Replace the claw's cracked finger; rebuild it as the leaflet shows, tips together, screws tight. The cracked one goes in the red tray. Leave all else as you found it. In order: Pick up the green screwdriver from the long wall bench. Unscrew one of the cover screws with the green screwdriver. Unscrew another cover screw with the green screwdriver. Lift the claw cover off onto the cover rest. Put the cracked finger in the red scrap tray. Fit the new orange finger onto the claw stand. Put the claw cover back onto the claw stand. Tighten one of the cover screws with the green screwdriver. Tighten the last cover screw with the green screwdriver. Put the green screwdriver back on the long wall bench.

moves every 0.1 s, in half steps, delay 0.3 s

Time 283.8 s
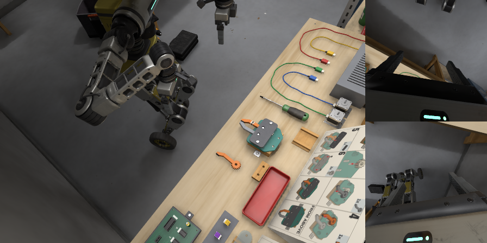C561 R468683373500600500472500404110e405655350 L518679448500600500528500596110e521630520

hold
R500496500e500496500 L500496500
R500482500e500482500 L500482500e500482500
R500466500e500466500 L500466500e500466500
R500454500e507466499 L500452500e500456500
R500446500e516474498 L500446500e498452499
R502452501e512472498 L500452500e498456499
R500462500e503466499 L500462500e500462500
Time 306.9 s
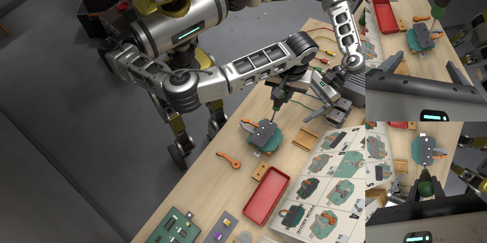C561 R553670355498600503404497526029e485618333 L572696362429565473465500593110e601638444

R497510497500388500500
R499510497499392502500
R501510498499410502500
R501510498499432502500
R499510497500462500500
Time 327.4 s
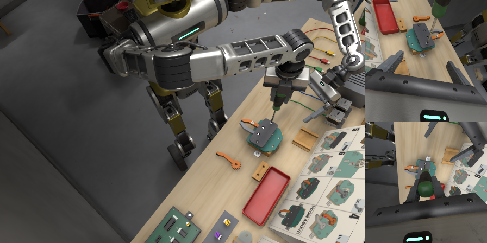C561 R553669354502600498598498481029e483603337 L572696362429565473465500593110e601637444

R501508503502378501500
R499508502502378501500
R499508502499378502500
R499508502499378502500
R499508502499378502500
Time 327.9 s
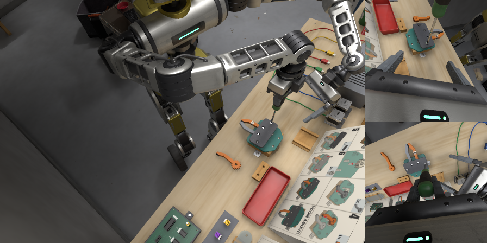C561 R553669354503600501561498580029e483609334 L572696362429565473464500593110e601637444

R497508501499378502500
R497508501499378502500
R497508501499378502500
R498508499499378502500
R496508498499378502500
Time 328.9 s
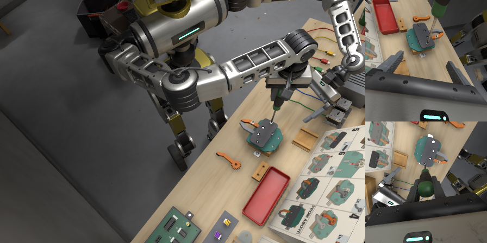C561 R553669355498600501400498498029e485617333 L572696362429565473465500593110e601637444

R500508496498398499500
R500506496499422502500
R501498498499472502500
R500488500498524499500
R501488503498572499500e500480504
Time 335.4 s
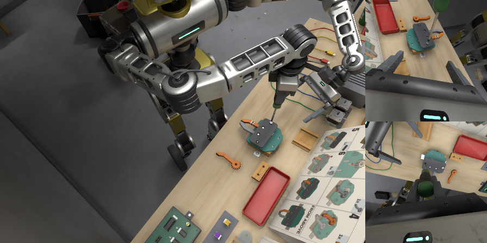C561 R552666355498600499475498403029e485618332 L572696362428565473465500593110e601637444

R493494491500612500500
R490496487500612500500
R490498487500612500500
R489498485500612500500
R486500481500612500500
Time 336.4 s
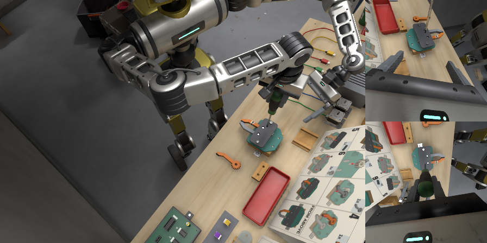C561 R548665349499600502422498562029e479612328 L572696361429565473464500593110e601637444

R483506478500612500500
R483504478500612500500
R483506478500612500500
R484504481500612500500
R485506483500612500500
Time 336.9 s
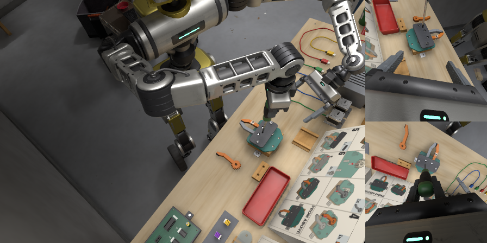C561 R543666343502600502514498599029e473608325 L572696361428564473464500593110e601637444

R485504483499612502500
R486504486500612500500e491474507
R490504487500614500500
R493504491500614500500
R497502497500612500500
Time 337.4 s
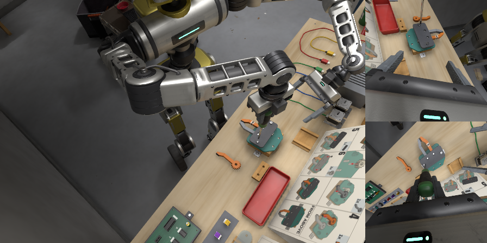C561 R539667338502600500592498538029e468603324 L572696361428565473465500593110e601637444

R497500501500608500500
R497500503500590500500
R497500501500568500500
R500500500500538500500
hold
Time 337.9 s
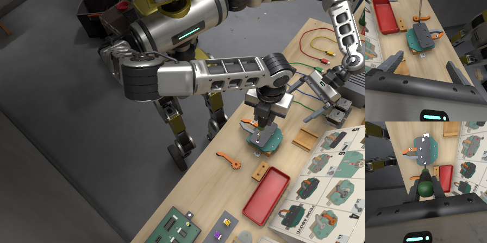C561 R538668336501600498581498441029e468597327 L572696361428565473465500593110e601637444

R500500500500502500500
hold
hold
R502508501499484502500
R503518503499464502500
R504514502500432500500
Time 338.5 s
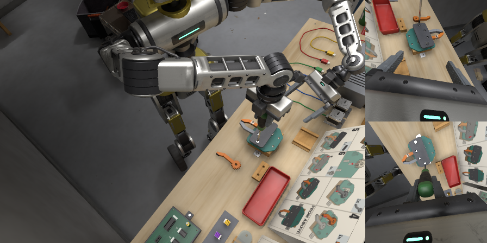C561 R538668336500600497565498424029e468595329 L572696361429565473465500593110e601637444

R502506501500402500500
R503506499502388501500
R503508499502386501500
R502508501500386500500
R502508501500386500500
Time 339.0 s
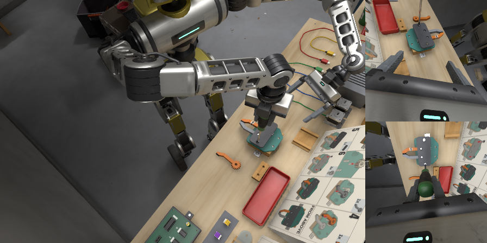C561 R538670337501600497592498461029e468599326 L572696362429565473464500593110e601637444

R502506501500386500500e498520488
R502506501502386501500e497520490
R501506503500384500500e499524491
R501506503500384500500e499524491
R502506501502386501500e501524492
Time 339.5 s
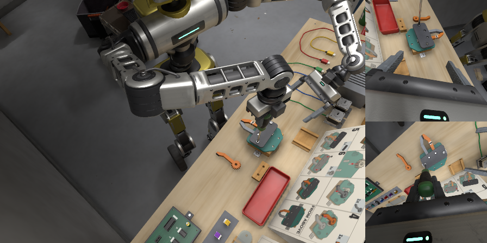C561 R539670337502600499579499561029e467605323 L572696362429565473465500593110e601637444

R502506501502386501500e503522493
R501506503503386499500e502522494
R499506502501386498500e502520494
R499506502501386498500e502520496
R499506502503386499500e503518497
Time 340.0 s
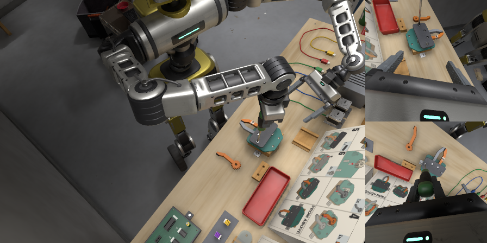C561 R539669337501600502486499599029e468610321 L572696362429565473464500593110e601637444

R499506502502386501500
R499506502500384500500
R499506502501384498500
R497506501503386499500
R500506500502386501500
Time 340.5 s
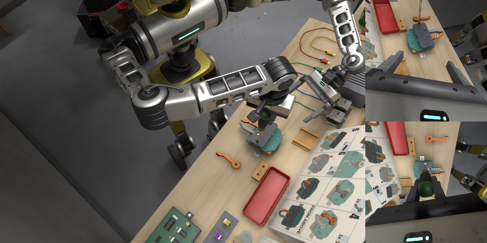C561 R539669337499600502407498537029e469614320 L572696362429565473465500593110e601637444

R500506500502388501500
R500506500502406501500
R499504502503434499500
R499494502503480499500
R501486503503528499500
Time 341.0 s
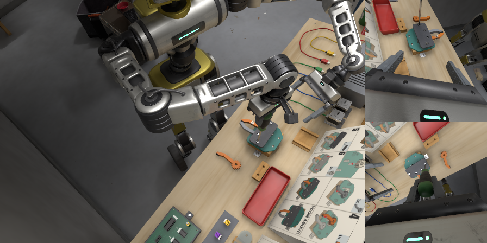C561 R538669337497600500422498437029e470618320 L572696362429565473464500593110e601637444

R501484503502574501500e498482504
R502494501500604500500e498482504
R502500501500616500500e497486501
R502500501500620500500
R503498499500622500500
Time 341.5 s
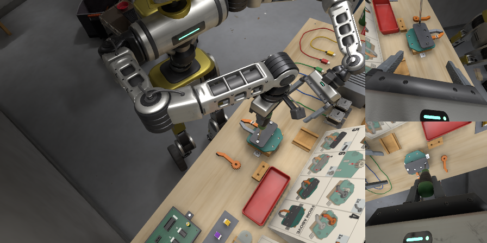C561 R538667338497600501423498437029e470616320 L572696362428565473465500593110e601638444

R503500499500620500500
R503500499500620500500
R503500499500620500500
R503498499500620500500
R499500497500622500500
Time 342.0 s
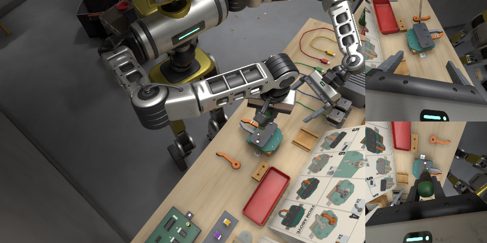C561 R539667338499600503408498540029e469613321 L572696361428565473465500593110e601637444

R499500497500622500500e493474506
R499500497500620500500
R499498497500620500500
R499500497500620500500
R499500497500622500500
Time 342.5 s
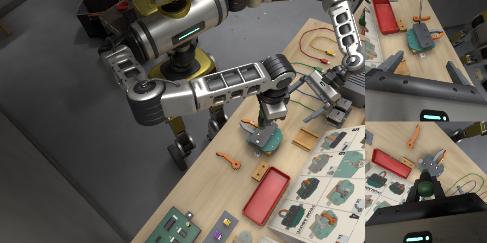C561 R539668337502600502496498600029e467609321 L572696361428565473465500593110e601637444

R498500499499622502500
R498498499500620500500
R498498499500620500500e506470517
R498500499500620500500e507468520
R497500501500618500500
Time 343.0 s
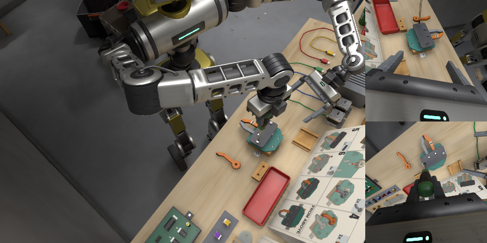C561 R539668337503600499588498547029e467603324 L572696361428565473465500593110e601637444

R499500502500598500500
R499498502500574500500
R500498500500540500500
R500500500500514500500
hold
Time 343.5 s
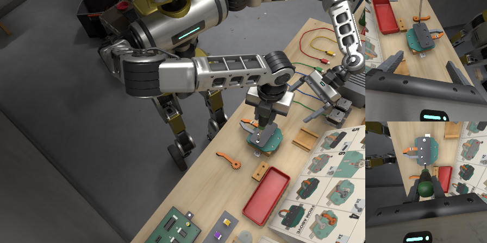C561 R538668337500600497585498447029e469596329 L572696362428564473465500593110e601637444

hold
R498510499503484499500
R497518497503464499500
R499514497503428499500
R503508499503398499500
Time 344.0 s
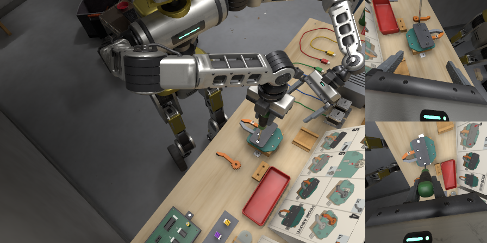C561 R538668337500600497573498432029e469595330 L572696361428565473465500593110e601637444

R504506502502382501500
R504506502502378501500
R501506503502378501500
R501506503503378499500
R501506503502378501500
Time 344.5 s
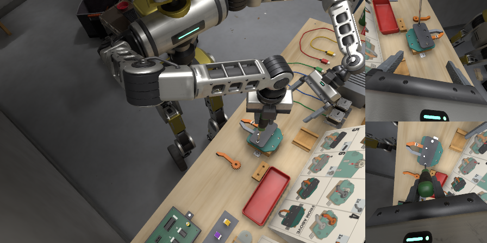C561 R538669336502600499600498497029e468600325 L572696362429565473464500593110e601637444

R501506503502380501500
R500506504502380501500e502520494
R498506504502378501500
R498506504502378501500
R499506502501378503500
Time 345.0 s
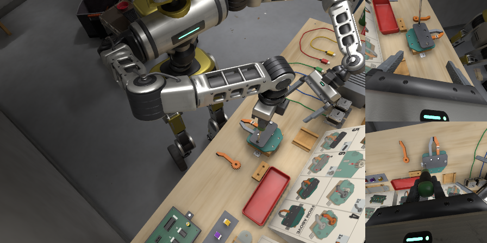C561 R539669337502600501547499588029e468607322 L572696362429565473464500593110e601637444

R499506502499378502500
R497506501500378500500
R497506501500378500500
R498506499500378500500
R498506499500378500500
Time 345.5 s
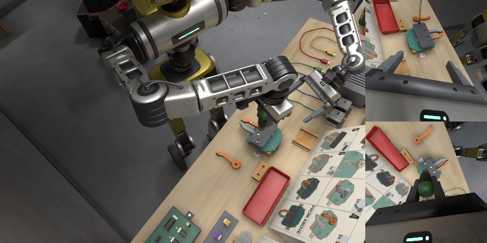C561 R539669337500600502441498581029e469612321 L572696362429565473465500593110e601637444

R498506499500380500500e501508498
R498506499500380500500e501506498
R498506499498382499500e499508497
R498506499500396500500
R499504497500422500500
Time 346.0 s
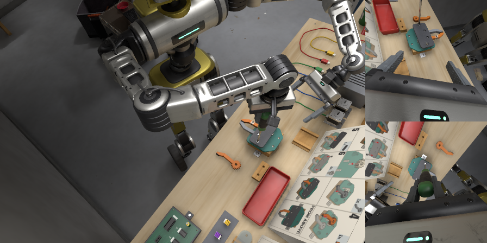C561 R538669338498600501402498482029e469616320 L572696362429565473465500593110e601637444

R501496498500472500500
R500486500500524500500
R502486501498572499500
R501494503498604499500
R502500501500618500500
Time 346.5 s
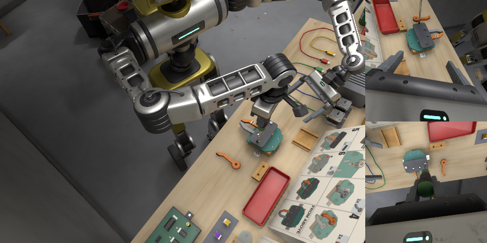C561 R538669337498600499441498419029e469617320 L572696361429565473465500593110e601637444

R504500502501620498500
R504498502501620498500e497482503
R503498499500620500500
R503498497500622500500
R503500499500622500500
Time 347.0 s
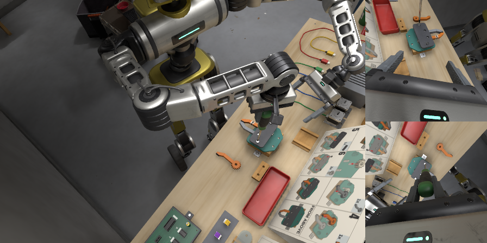C561 R538667338498600501400498497029e469614321 L572696361429565473465500593110e601637444

R501500498500620500500
R501500498500620500500
R501498498500620500500
R499498497500620500500e495474507
R499500497500622500500e496472509
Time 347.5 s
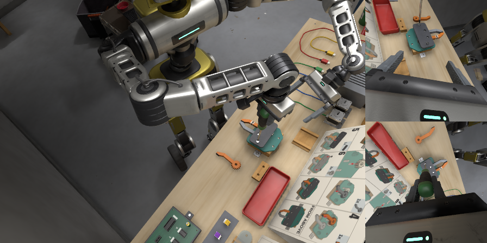C561 R539667337500600502453498588029e469610321 L572696361429565473464500593110e601637444

R499500497500622500500
R498500499500620500500
R498500499500620500500
R498500499500620500500
R498500499499620502500
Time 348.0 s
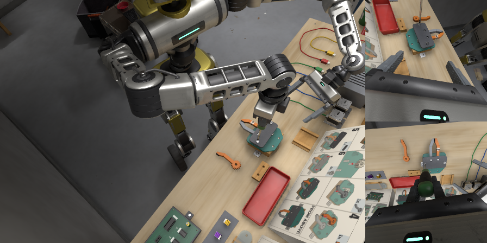C561 R539667337502600501559498580029e467604323 L572696361428565473465500593110e601637444

R498498499500620500500
R498498499500618500500e504468521
R497500501500598500500
R499498502500574500500
R500498500500542500500
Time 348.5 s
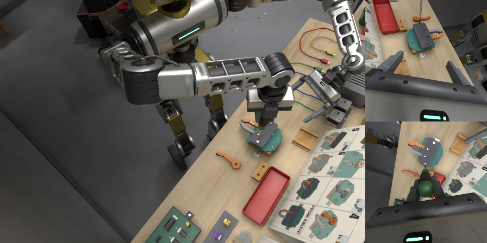C561 R539667337502600499598498482029e468598326 L572696361428565473465500593110e601637444

hold
R500500500
hold
hold
hold
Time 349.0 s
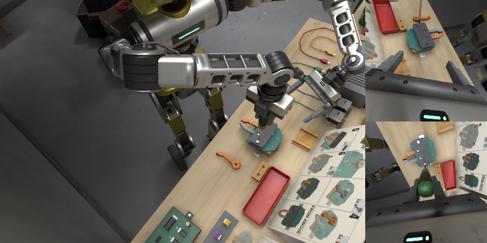C561 R538667337501600498573498432029e469594330 L572696361429565473464500593110e601637444

R498502499500484500500
R498506499502472501500
R498512499502480501500
R500516500500484500500
R500512500500448500500
R502512501500406500500
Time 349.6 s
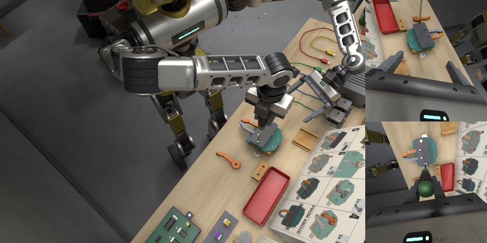C561 R538668337501600499581499442029e468595329 L572696361429565473465500593110e601637444

R503512499500384500500
R503512499501378498500
R503512499503378499500
R504512502502378501500
R501512503500378500500
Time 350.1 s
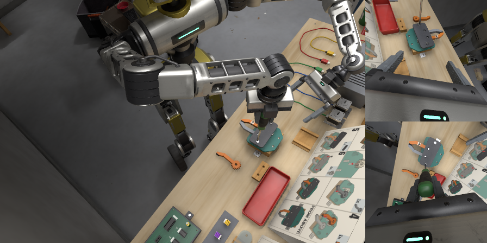C561 R538668337501600499600499508029e468599326 L572696362429565473464500593110e601637444

R501512503501378498500
R499512502503378499500
R501512503502378501500e503522493
R500512504502378501500e504520495
R498512504502378501500e504522495
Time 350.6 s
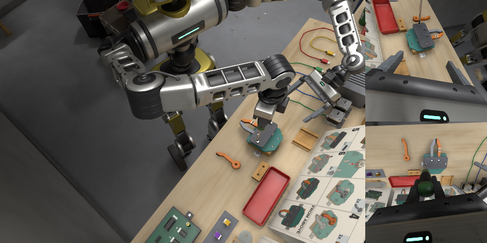C561 R539668337501600501537499593029e468606322 L572696362429565473465500593110e601637444

R498512504502378501500
R497512503502378501500
R497512503501378503500
R497512501501378503500
R497512501501378503500
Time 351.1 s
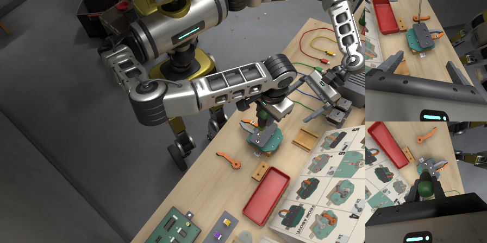C561 R539668337500600501432499574029e468611321 L572696362429565473465500593110e601637444

R496512500501378503500
R496512500501378503500
R494514498501380503500
R496514498501396503500e497510497
R497512497501422503500
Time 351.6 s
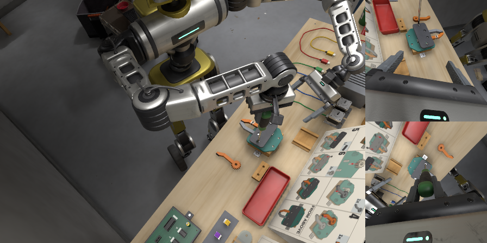C561 R538668338499600499404499471029e469615320 L572696362429565473465500593110e601637444

R498504499499472502500
R498494499499524502500
R500492500499572502500
R501494503500604500500
R503498503500618500500
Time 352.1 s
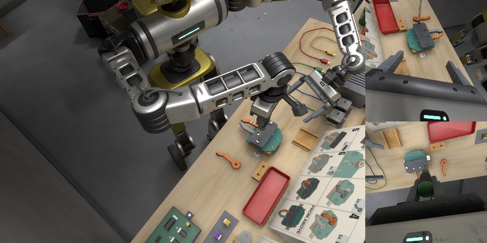C561 R538668337499600499438498421029e469616320 L572696362428565473464500593110e601637444

R504500502500620500500
R503500499500620500500e498482504
R503498499501620498500
R501498498501622498500
R501500498500622500500
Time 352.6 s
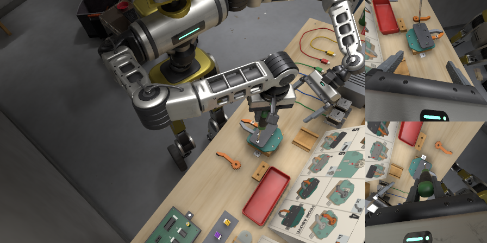C561 R538668338498600500400498508029e469614321 L572696361429565473465500593110e601637444

R502500496500620500500
R501500498500620500500
R501500498500620500500e497476507
R501498498500620500500
R501498498500620500500
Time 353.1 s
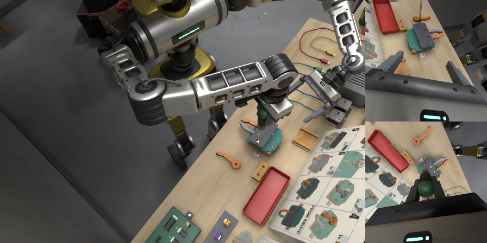C561 R539667337500600502463498593029e468610321 L572696361428565473464500593110e601637444

R499500497500622500500
R498500499500622500500
R498500499499620502500
R498500499500620500500
R498498499500620500500e501470518
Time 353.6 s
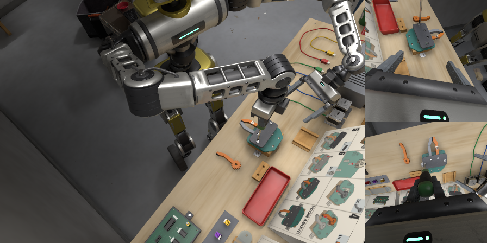C561 R539667336502600501568498573029e467604323 L572696361428565473465500593110e601637444

R496498500500620500500e502468520
R497498501500618500500e504470521
R497500501500598500500e503476519
R498500499500574500500
R498500499500540500500
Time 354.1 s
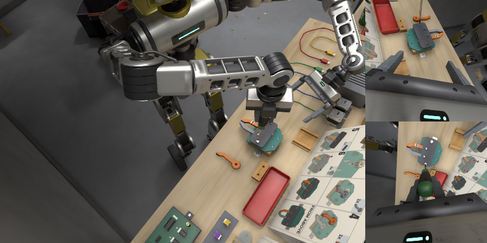C561 R538667336502600499596498472029e467597327 L572696361428565473465500593110e601637444

R500500500500514500500
hold
hold
R500510500500484500500
R500520500499464502500
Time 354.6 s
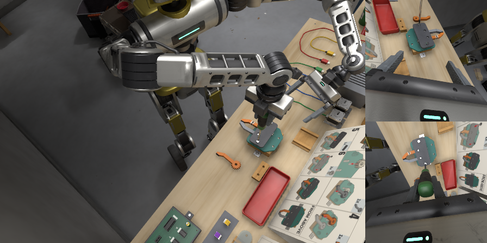C561 R538667336501600498573498432029e468593330 L572696361428565473465500593110e601637444

R500516500499428502500
R503508499502398501500
R503508499502382501500
R502508501502378501500
R502508501500378500500
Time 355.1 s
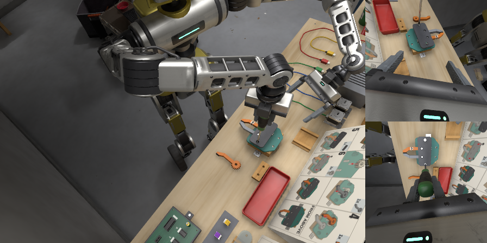C561 R538669336501600497594498465029e468595329 L572696362429565473464500593110e601637444

R501506503502378501500
R501506503502378501500
R501508503502378501500
R499508502502378501500e501522492
R499508502502380501500
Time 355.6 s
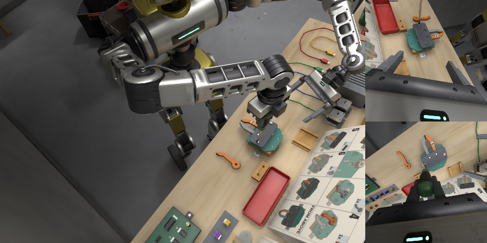C561 R539669337502600500573499568029e467603324 L572696362429565473464500593110e601637444

R499508502502380501500
R498508504500378500500
R497508503500378500500
R497508501502378501500
R497508501501378503500
